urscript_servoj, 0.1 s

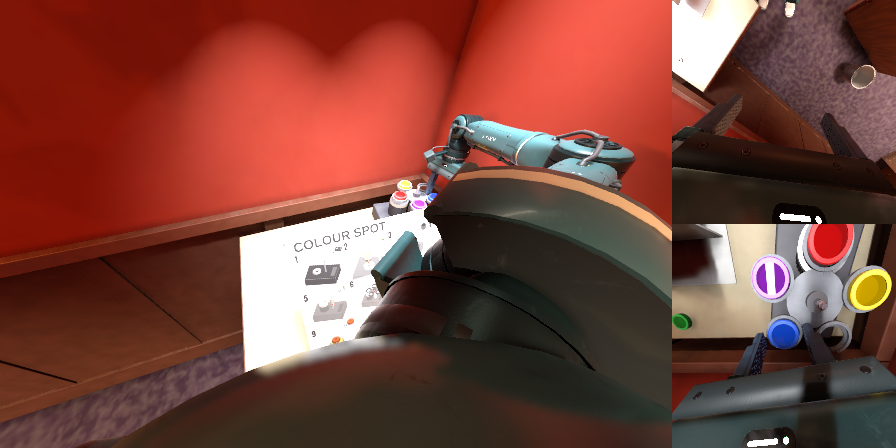R joints 107 105 -114 64 -84 85 -111, 209 -715 148, 2 12 -99, 94 -35 -2, 51. L joints 128 34 -94 86 -59 109 -124, 435 165 490, 0 0 -100, 0 100 0, 110. Torso joints 501. Base. Head -50 44. Camera 82 -63 583, 46 -55 -70, -77 -64 0
servoj([1.8590, 1.8369, -1.9844, 1.1157, -1.4690, 1.4789, -1.9316]) # right
rq_move(136) # right
servoj([2.2317, 0.5963, -1.6391, 1.4929, -1.0330, 1.9056, -2.1710]) # left
rq_move(0) # left
set_torso([0.501])
set_base([0.000, 0.000, 0.0000])
set_head([-0.8720, 0.7715])

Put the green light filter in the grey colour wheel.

servoj([1.8537, 1.8373, -1.9521, 1.1174, -1.4804, 1.5038, -1.9279]) # right
set_base([0.000, 0.000, -0.0001])
